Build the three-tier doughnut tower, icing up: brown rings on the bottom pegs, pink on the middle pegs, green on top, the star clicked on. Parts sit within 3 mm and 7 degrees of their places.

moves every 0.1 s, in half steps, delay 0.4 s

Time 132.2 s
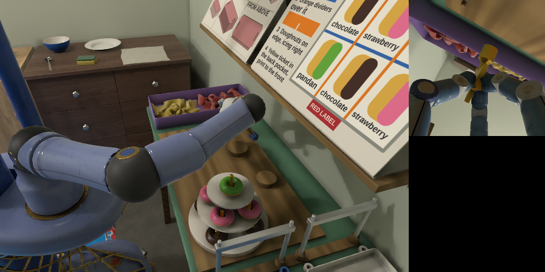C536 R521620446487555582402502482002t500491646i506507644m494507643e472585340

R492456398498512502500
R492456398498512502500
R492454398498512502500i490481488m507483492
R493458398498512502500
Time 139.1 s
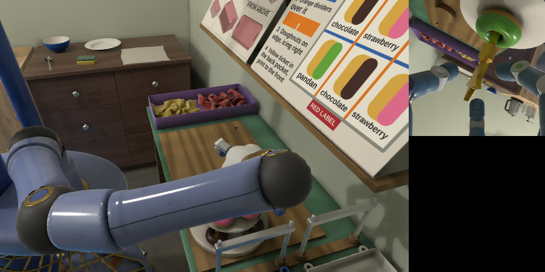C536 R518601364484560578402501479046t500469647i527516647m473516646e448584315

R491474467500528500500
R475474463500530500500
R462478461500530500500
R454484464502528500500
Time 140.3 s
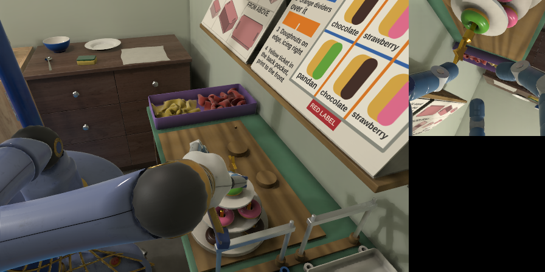C536 R506591346520560578403501523046t500469647i527516647m473516646e417578303

R495520505t500491500i507504500m493504500
R493530507497504505500t500486500i512507500m488507500
R491536509495504505500t500483500i515508500m485509500
R490542514493506505500t500482500i516509500m484509500
R490546512493506505500t500482500i517509500m483509500
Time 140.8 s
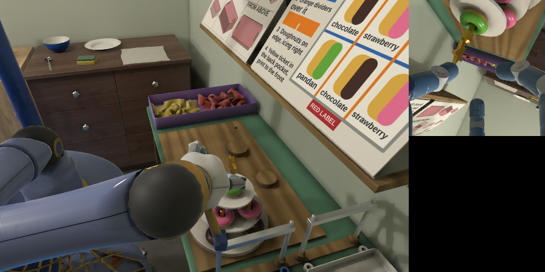C536 R506592346520561577403501524047t500469647i527516647m473516646e415578303

R490546512493506507500t500482500i517510500m483509500
R490546512493508507500t500482500i517510500m483510500
R490546512493508505500t500482500i516510500m484510500
R492550511493508505500t500488500i512507499m488508500
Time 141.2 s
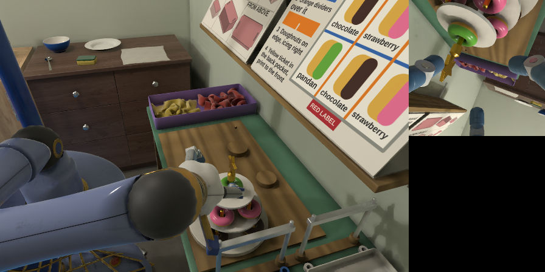C536 R504600348520564574404499528081t500451647i541524647m458524647e411579302

R493550511493506505500t500492499i507504499
R493548511493506505500t500496500
R497546510493508505500
R501544508495508505500t500500499
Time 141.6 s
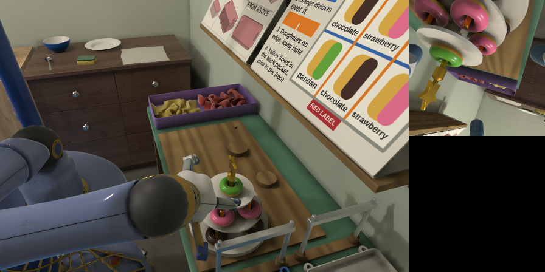C536 R502611351521569570406496533128t500428647i562536647m438536647e408579302

R507538507497506505500t500501500
R509530505
R507520505498502502500
R505514505
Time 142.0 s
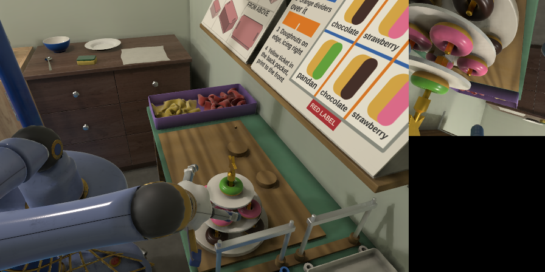C536 R501622353522573565408494538142t500419647i569540647m431540647e406579302

hold
R500502502
hold
hold
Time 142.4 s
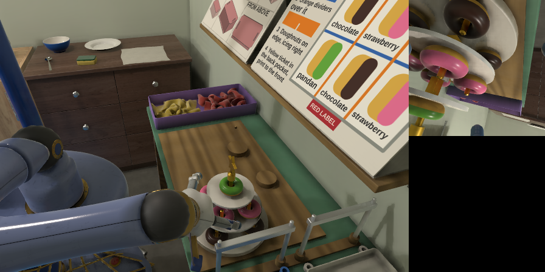C536 R502628354522574563409492541142t500420647i569540647m431540647e408580301

R499498506
R499498510
R499498508
R497500505
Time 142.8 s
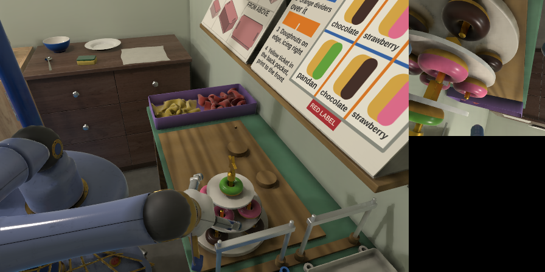C536 R502629355522575563409492541142t500420647i569540647m431540647e408580301

R496500503
R496498501
hold
R498500502
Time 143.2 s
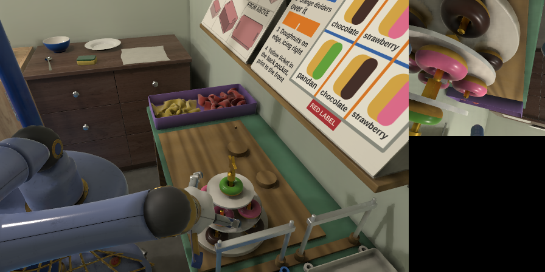C536 R502629356522575563409492541142t500420647i569540647m431540647e408580302

hold
hold
hold
R498500500
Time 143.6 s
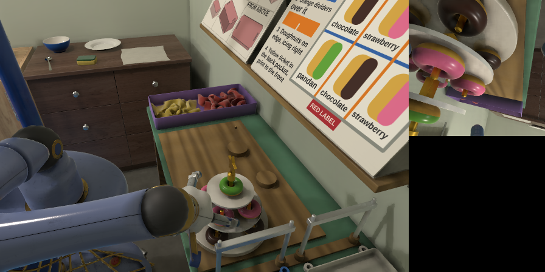C536 R501629356522575563409492541142t500420647i569540647m431540647e407579302

hold
hold
R498500500
hold
hold
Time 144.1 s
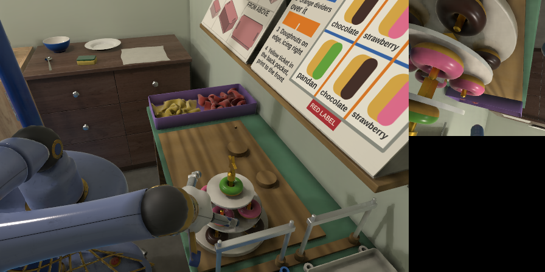C536 R501629357522575563409492541142t500420647i569540647m431540647e407579302

hold
R506496497
R507492493
R503482490
R492472487
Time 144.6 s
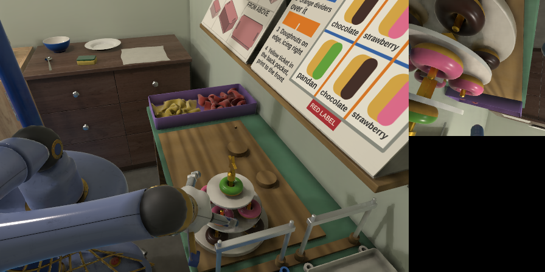C536 R501629357522575563409492541142t500420647i569540647m431540647e407579302

R482462484
R473456480
R462448475
R455440470
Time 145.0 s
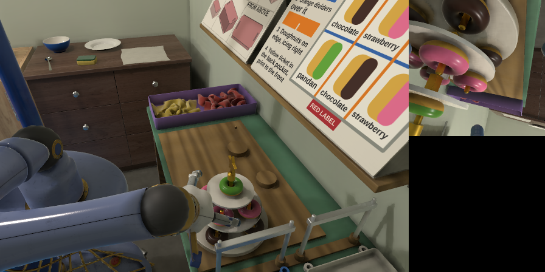C536 R502627355522575563409492541142t500420647i569540647m431540647e407579302

R453438468
R453440468
R457446470
R464452475
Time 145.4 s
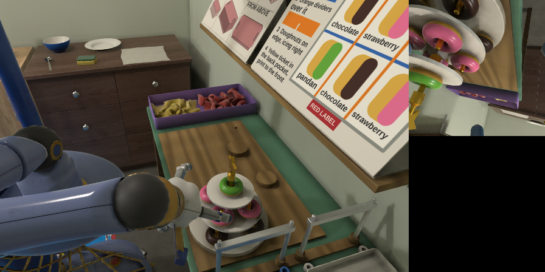C536 R495616350522575563409493541142t500420647i569540646m431540647e401575303

R471462480
R478470487
R487484494
hold
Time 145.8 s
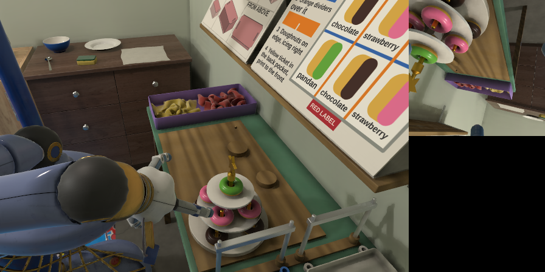C536 R485604343523575562409493541142t500420647i569540646m431540647e391572305

hold
R502500500
hold
hold
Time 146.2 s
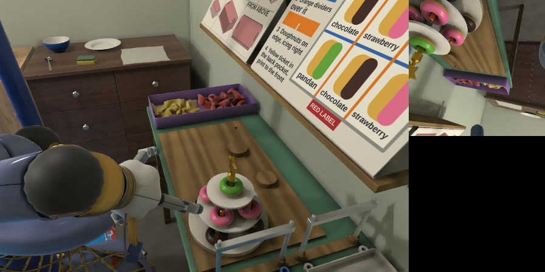C536 R481599341522575563409492541142t500420647i569540646m431540647e388570306

hold
hold
hold
hold
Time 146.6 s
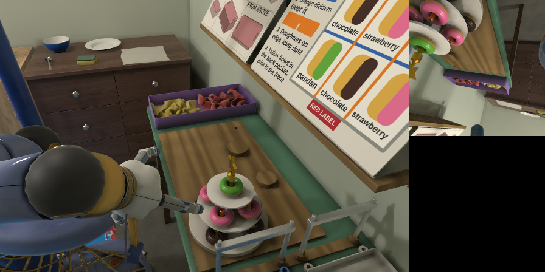C536 R481599341522575563409492541142t500420647i569540646m431540647e388570306

hold
hold
hold
hold
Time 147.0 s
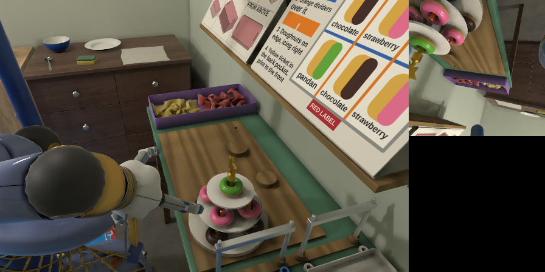C536 R481599341522575563409492541142t500420647i569540646m431540647e388570306

hold
hold
hold
hold
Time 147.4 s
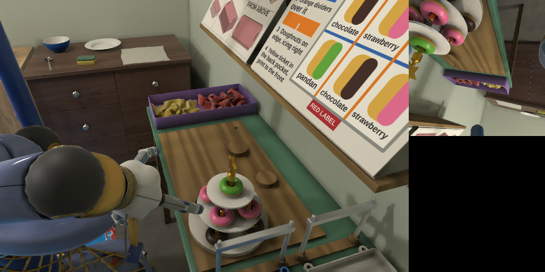C536 R481599341522575563409492541142t500420647i569540646m431540647e388570306

done
